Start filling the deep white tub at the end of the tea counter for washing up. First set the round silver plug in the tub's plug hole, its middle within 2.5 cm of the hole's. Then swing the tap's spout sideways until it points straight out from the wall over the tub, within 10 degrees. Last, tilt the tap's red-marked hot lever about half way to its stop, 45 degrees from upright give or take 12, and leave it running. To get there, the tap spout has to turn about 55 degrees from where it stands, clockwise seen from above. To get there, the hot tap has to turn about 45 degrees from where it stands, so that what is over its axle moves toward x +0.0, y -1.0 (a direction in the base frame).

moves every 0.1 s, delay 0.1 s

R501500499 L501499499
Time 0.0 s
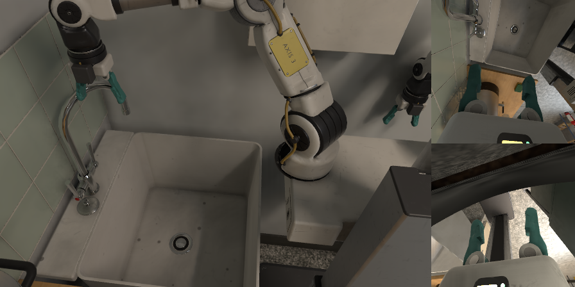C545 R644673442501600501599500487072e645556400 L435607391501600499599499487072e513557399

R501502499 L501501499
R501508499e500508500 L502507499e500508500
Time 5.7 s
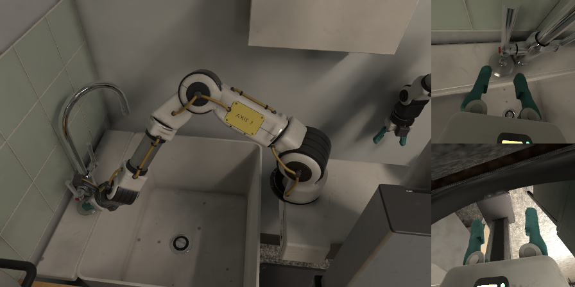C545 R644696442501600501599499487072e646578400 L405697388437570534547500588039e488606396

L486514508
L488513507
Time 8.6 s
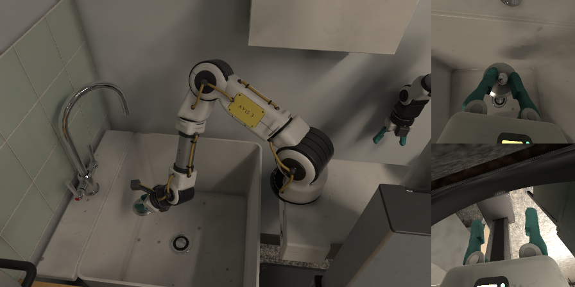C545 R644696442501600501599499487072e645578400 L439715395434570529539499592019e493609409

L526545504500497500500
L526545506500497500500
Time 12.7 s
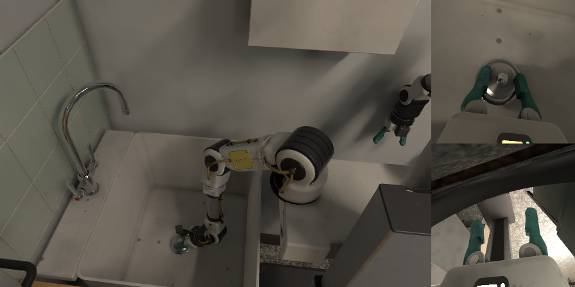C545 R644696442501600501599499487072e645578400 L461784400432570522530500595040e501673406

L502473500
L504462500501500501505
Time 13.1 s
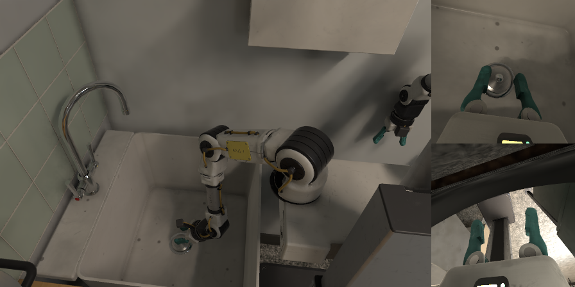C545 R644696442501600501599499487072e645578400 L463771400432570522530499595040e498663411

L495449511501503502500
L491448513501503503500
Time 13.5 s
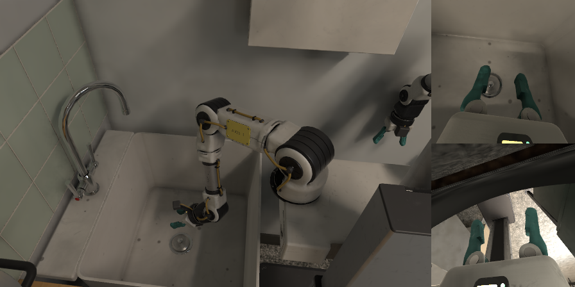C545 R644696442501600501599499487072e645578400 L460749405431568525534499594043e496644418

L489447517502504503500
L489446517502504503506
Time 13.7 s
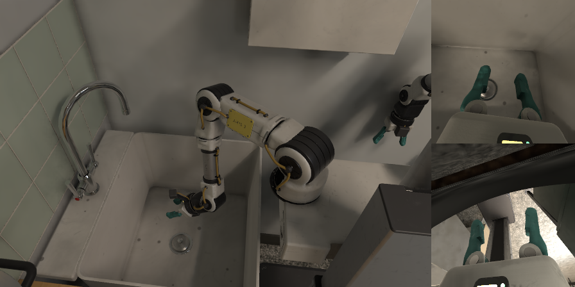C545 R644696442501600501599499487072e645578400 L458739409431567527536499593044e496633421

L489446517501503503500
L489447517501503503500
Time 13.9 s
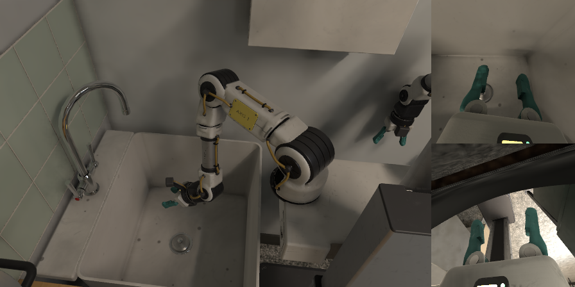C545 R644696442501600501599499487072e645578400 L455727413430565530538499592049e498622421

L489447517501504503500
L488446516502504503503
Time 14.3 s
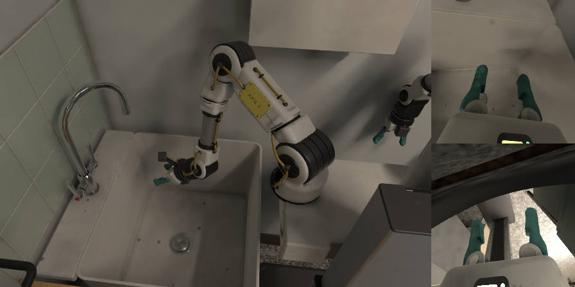C545 R644696442501600501599499487072e645578400 L451705420429562534543499590052e506601418

L489449518501504503500
L489449517501504503503
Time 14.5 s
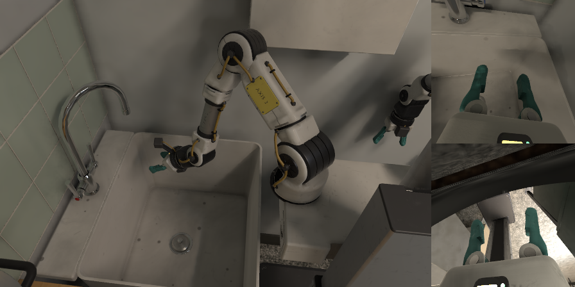C545 R644696442501600501599499487072e645578400 L448694424429560536545499589052e511592414

L488449517501503503500
L486452516502502502500
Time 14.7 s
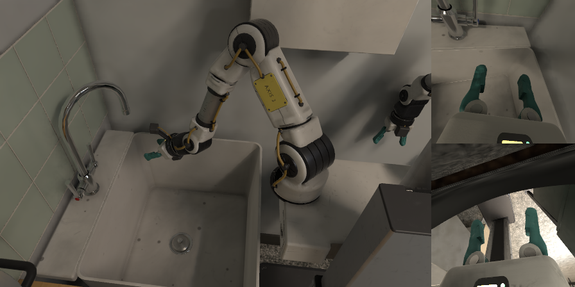C545 R644696442501600501599499487072e645578400 L446683428429559539548500588055e516584409

L482456516501502502500
L480459516501502502500
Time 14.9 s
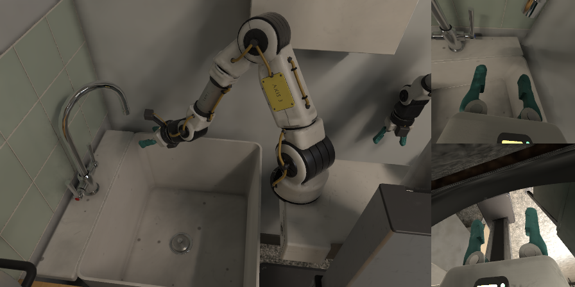C545 R644696442501600501599499487072e645578400 L443673432429557540549499587055e520578404

L478463516
L475468516500501501495
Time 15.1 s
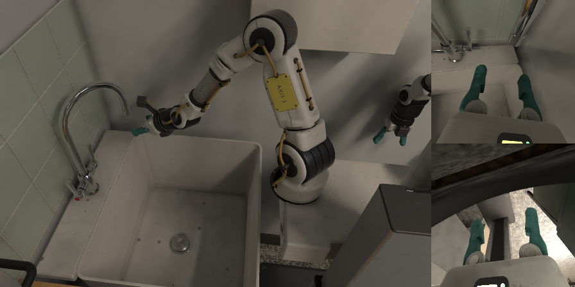C545 R644696442501600501599499487072e645578400 L438665436429556542550499587055e523575400

L474475515
L475482514501500500491
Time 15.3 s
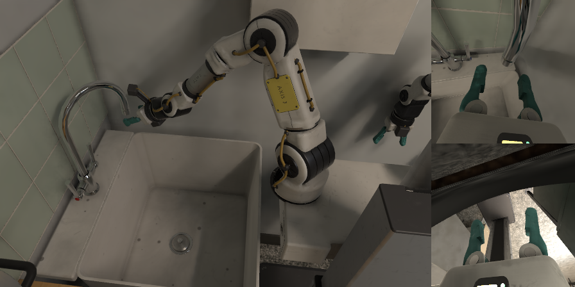C545 R644696442501600501599499487072e645578400 L432658439429556542551500586055e523575399

L479489511
L485495508
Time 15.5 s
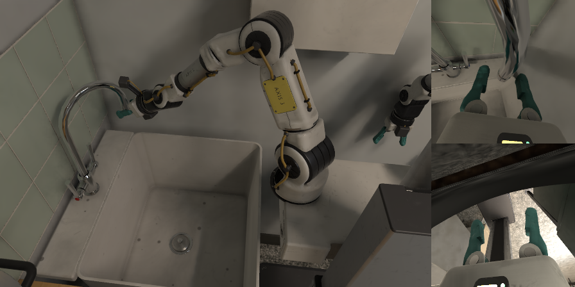C545 R644696442501600501599499487072e646578400 L427655443429556542550499586046e520575398

L492498505
hold
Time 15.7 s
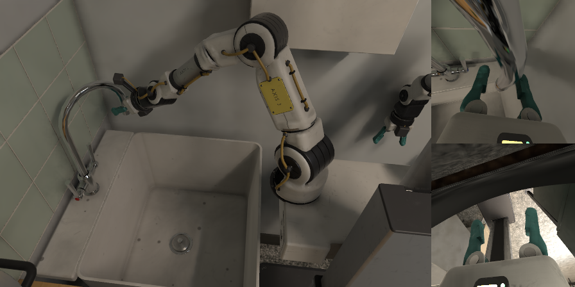C545 R644696442501600501599499487072e646578400 L424655444429556542550499586046e518577399

hold
L502499498500500500468
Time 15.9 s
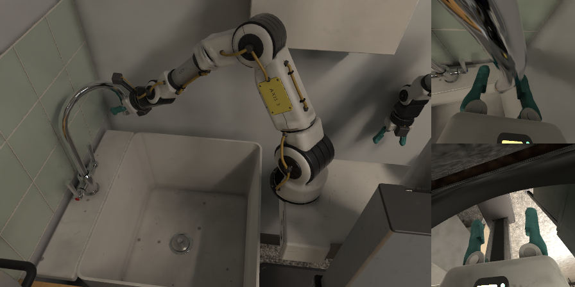C545 R644696442501600501599499487072e646578400 L424655445429556542550499586046e517577399

L501499499
hold
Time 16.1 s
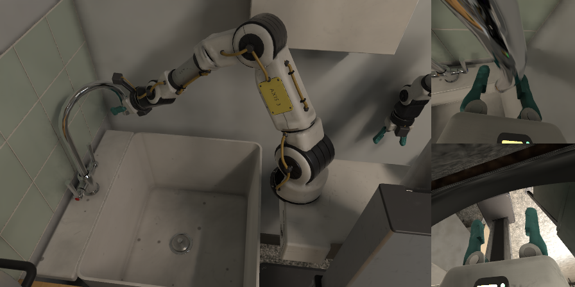C545 R644696442501600501599499487072e646578400 L424655445429556542550499586046e517577399

hold
hold
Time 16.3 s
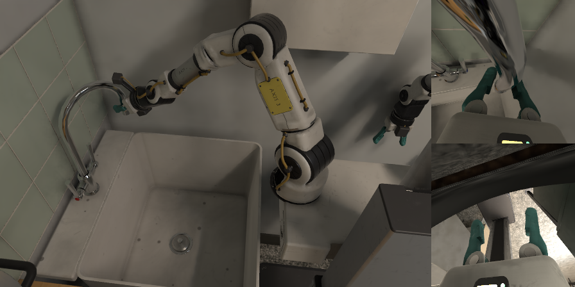C545 R644696442501600501599499487072e645578400 L424655445429557542551499586017e517577399

hold
hold
L500499497500500501496
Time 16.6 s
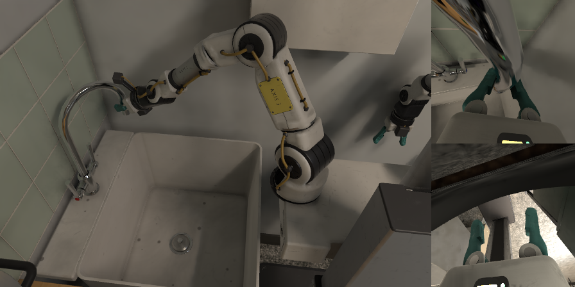C545 R644696442501600501599499487072e645578400 L424655445429556542551499586017e517577399

hold
hold
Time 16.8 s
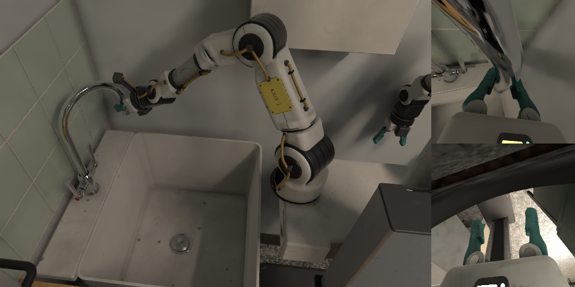C545 R644696442501600501599499487072e645578400 L424655445429556542551499586017e518577399

hold
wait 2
L505499492
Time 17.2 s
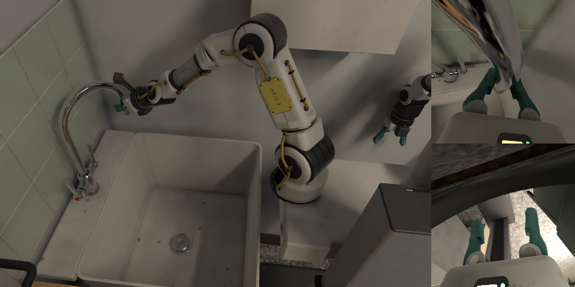C545 R644696442501600501599499487072e645578400 L424655445429556542551499586017e518577399

L510499486
L516499479
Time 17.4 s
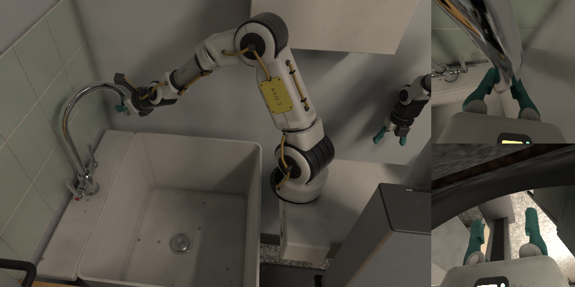C545 R644696442501600501599499487072e645578400 L425655444429556543551500586017e518577399

L519500473
L519499469
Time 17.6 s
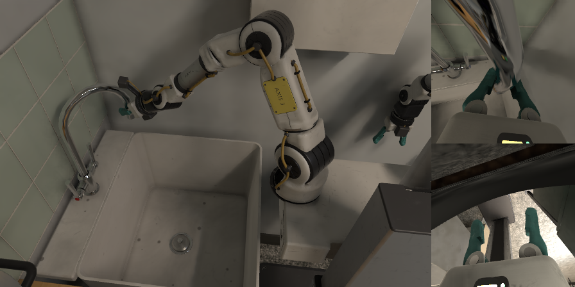C545 R644696442501600501599499487072e645578400 L429655439429556543551499586016e520575397

L518499467
L516499465
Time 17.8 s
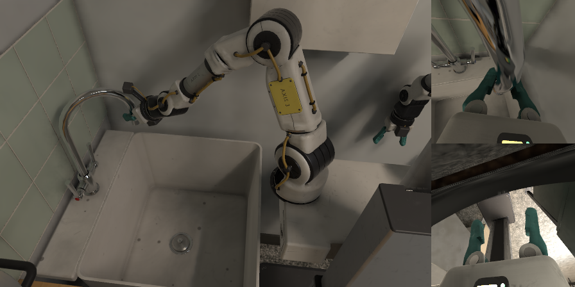C545 R644696442501600501599499487072e645578400 L433655433429556543551500586016e523572393

L513499464500500499500
L510500463
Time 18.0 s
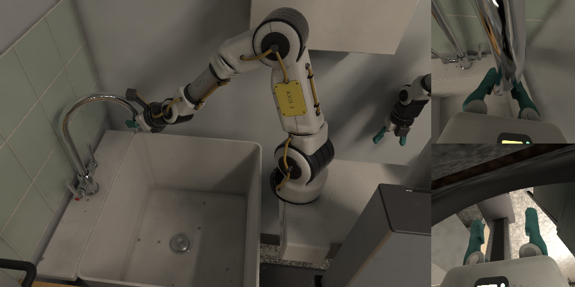C545 R644696442501600501599499487072e645578400 L436655426429556543551500586016e526570389

L508500463
L505500463
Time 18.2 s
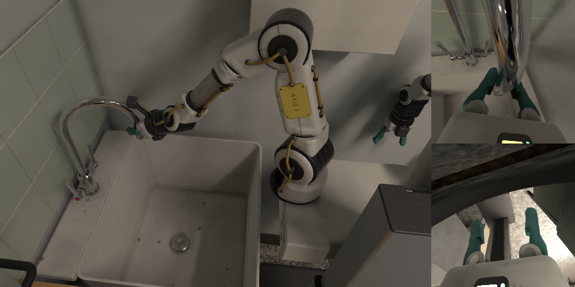C545 R644696442501600501599499487072e645578400 L438655418429556543552499586015e527569385

L503500465
L502500472
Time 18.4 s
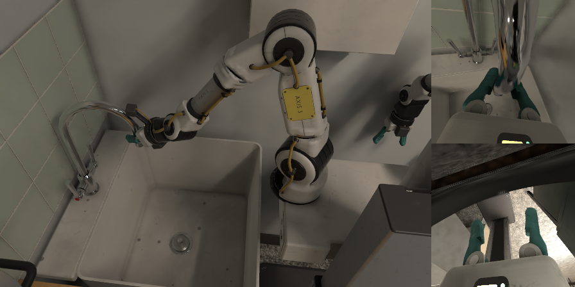C545 R644696442501600501599499487072e645578400 L438655411429556543552499586015e528568382

L502500480
L503500489
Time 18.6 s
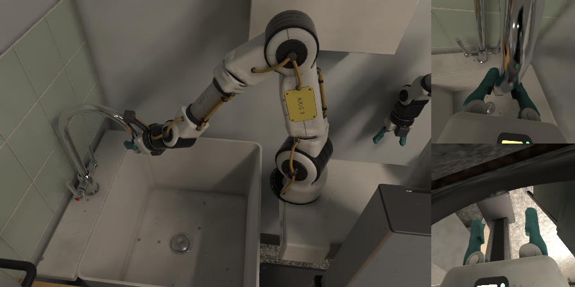C545 R644696442501600501599499487072e646578400 L438655405429556543552499586016e528568381

hold
hold
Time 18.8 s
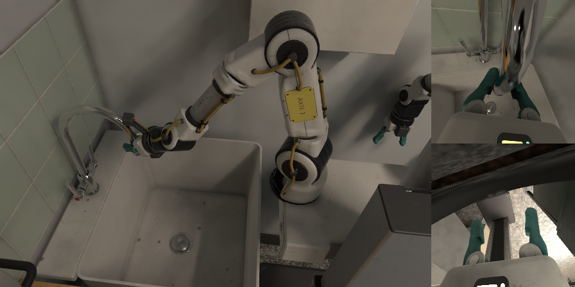C545 R644696442501600501599499487072e646578400 L438655404429556543552499586015e528568380

L502498499500500500500
hold
hold
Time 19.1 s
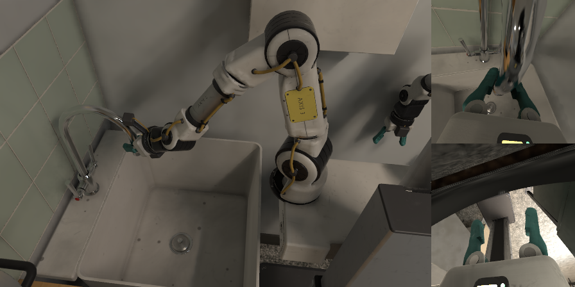C545 R644696442501600501599499487072e646578400 L438655404429556543552499586015e528568380

hold
L501499499
hold
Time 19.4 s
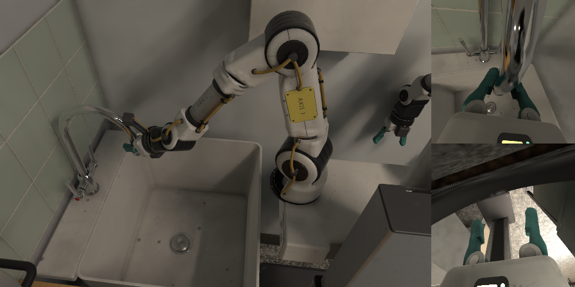C545 R644696442501600501599499487072e646578400 L438655404429556543552499586015e528568380

hold
hold
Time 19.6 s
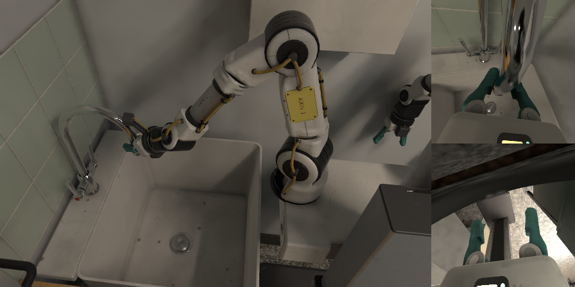C545 R644696442501600501599499487072e646578400 L438655404429556543552499586015e528568380

L501499499500500500527
hold
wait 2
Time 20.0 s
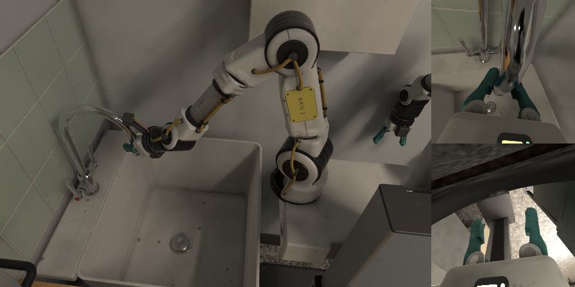C545 R644696442501600501599499487072e645578400 L438655404429556543552499586015e528568380

hold
hold
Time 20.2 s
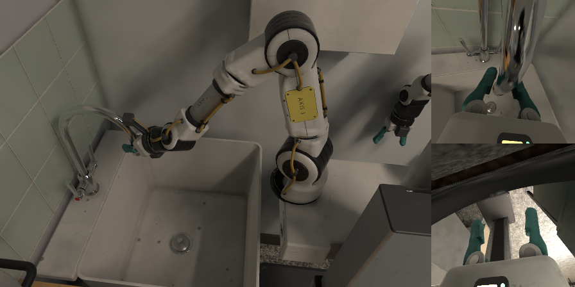C545 R644696442501600501599499487072e645578400 L438655404429556543552499586032e528568380

hold
L506499496
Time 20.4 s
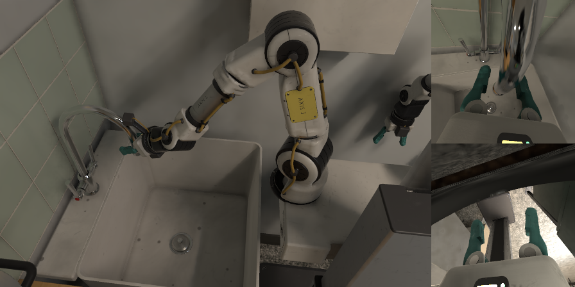C545 R644696442501600501599499487072e645578400 L438655404429556543552499586042e528568380

L513500492
L521501485
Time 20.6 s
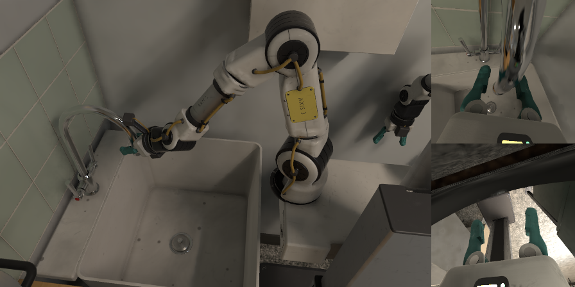C545 R644696442501600501599499487072e645578400 L439655404429556543552499586042e528568380

L527502478499500499500
L519505468499499498500
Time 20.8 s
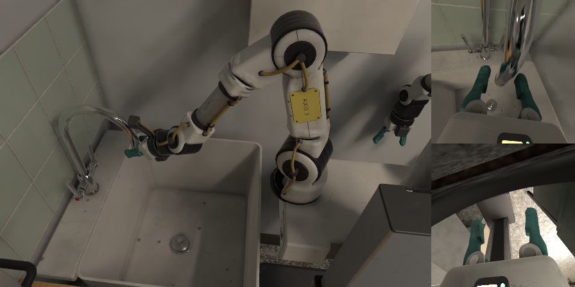C545 R644696442501600501599499487072e645578400 L443655401429556543552500586042e531567378

L504508456498498496500
L486513459498498495500
